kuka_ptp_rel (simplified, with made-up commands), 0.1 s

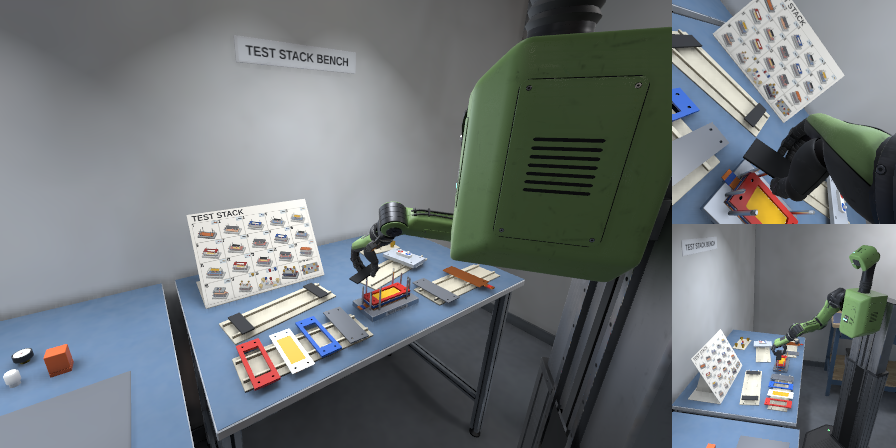R joints -23 41 131 -86 49, 338 -362 135, -10 -21 -97, 88 -48 1, 32, tips 15 24 124, 23 71 125, 7 71 125, -10 42 56. Torso joints 829. Base. Camera 143 435 559, 33 -89 -32, -94 -35 1

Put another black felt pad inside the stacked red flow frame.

PTP_REL {A1 -0.10, A2 0.11, A3 0.02, A4 0.07, A5 0.14}
GRIP(17.6)
SET_base({forward 0.0, left 0.0, turn_left -0.59})
